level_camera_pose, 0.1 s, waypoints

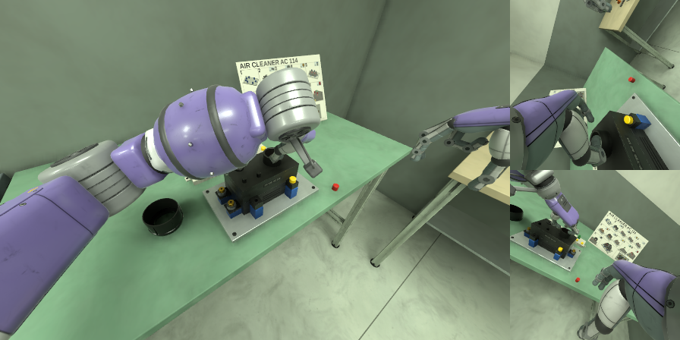R 349 215 252, 0 100 0, -44 0 90, 75, tips 15 2 124, 24 92 125, 6 91 125, -10 40 66. L 71 264 361, -29 87 40, -75 5 -66, 16, tips 17 -26 107, 17 -70 109, 6 -43 74, -10 -40 66. Base. Head 0 41. Camera 1267, 0 66 75, 100 0 0
R587554313500600500456500590075t500500500i500500500m500500500r500500500 L518566340471587540425505434016t500500500i500500500m500500500r500500500 B500500500 E500500

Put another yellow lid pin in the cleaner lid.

L513565348478593531431507428015t500499500i500501499 B499500500 E501496
